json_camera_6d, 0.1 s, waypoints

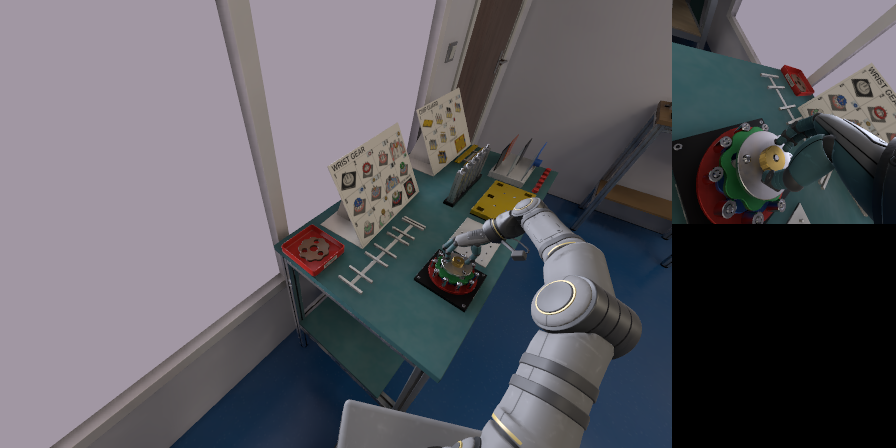R 348 100 759, 0 73 69, -94 -22 24, 38, tips 13 14 104, 20 64 106, 6 64 105. Base. Camera 1481, 0 -73 -68
{"arm": {"position": [0.348, 0.100, 0.759], "rotation": [-0.329, 0.651, -0.684, -0.944, -0.224, 0.241], "gripper": 0.038, "thumb": [0.013, 0.014, 0.104], "index": [0.020, 0.064, 0.106], "middle": [0.006, 0.064, 0.105]}, "base": [0.000, 0.000, 0.000]}

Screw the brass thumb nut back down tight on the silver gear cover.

{"arm": {"position": [0.349, 0.103, 0.757], "rotation": [-0.230, 0.664, -0.711, -0.973, -0.156, 0.169], "gripper": 0.037, "thumb": [0.013, 0.014, 0.104], "index": [0.020, 0.065, 0.106], "middle": [0.006, 0.064, 0.105]}, "base": [0.000, 0.001, -0.001]}
